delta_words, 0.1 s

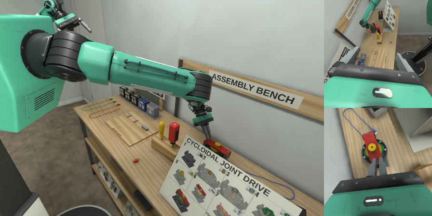R 284 585 722, 34 77 -54, -85 0 -53, 8. L -437 118 962, 74 57 -37, -63 37 -68, 110. Base. Camera 721, 2 50 87, 100 -4 0

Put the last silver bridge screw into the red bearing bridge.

R down 2 away 3 close 8 L right 0 tipaway 0 B500500500
